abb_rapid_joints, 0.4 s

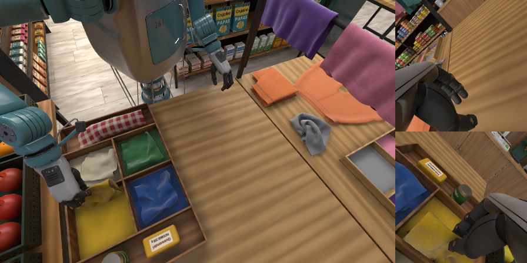R joints 83 118 -105 118 47 -35 58, 298 -590 867, 0 0 -100, 84 -55 0, 0, tips 14 34 125, 21 48 125, 4 50 126. L joints 20 5 -50 127 -14 -96 34, 395 8 852, 9 -2 -100, -97 22 -9, 31, tips 15 -24 124, 21 -70 125, 4 -70 125. Torso joints 275. Base. Camera 602 -534 1379, -26 47 -85, 84 53 4
T_ROB_R: MoveAbsJ [83.2,118.3,-104.6,117.9,47.2,-34.7,58.4], vmax, fine, tool0;
T_ROB_R: g_MoveTo 0.0;
T_ROB_R: Set_thumb [13.7,34.5,125.1];
T_ROB_R: Set_index [21.1,48.1,124.9];
T_ROB_R: Set_middle [4.5,49.8,126.2];
T_ROB_L: MoveAbsJ [20.2,4.9,-49.7,126.9,-13.7,-96.3,33.8], vmax, fine, tool0;
T_ROB_L: g_MoveTo 30.9;
T_ROB_L: Set_thumb [15.0,-23.8,124.1];
T_ROB_L: Set_index [21.0,-69.8,125.4];
T_ROB_L: Set_middle [4.1,-69.6,125.2];
Set_torso [274.8];
Set_base [0.0,0.0,0.0];

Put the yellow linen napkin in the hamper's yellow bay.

T_ROB_R: MoveAbsJ [83.3,114.9,-105.2,114.0,47.6,-33.7,58.7], vmax, fine, tool0;
T_ROB_R: Set_thumb [17.9,63.8,113.2];
T_ROB_R: Set_index [18.8,31.0,116.2];
T_ROB_R: Set_middle [5.2,40.1,120.7];
T_ROB_L: g_MoveTo 30.8;
T_ROB_L: Set_thumb [14.7,-24.2,124.1];
T_ROB_L: Set_index [21.0,-70.2,125.4];
